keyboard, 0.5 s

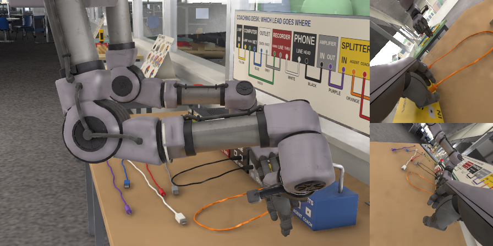R 180 396 779, 16 96 24, -13 -22 97, 29, tips 15 25 125, 22 69 126, 5 69 126, -11 40 66, -27 38 59. L 213 448 1076, 24 96 -17, -22 23 95, 25, tips 16 -27 124, 22 -67 125, 5 -67 125, -11 -41 64, -27 -38 58. Base. Camera 1291, 0 26 97, 100 0 0

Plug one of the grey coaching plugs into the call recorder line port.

L> a11 r14 s3 z4 thumb -1 2 1 index 0 -2 0 middle 0 -2 1 little 0 0 1
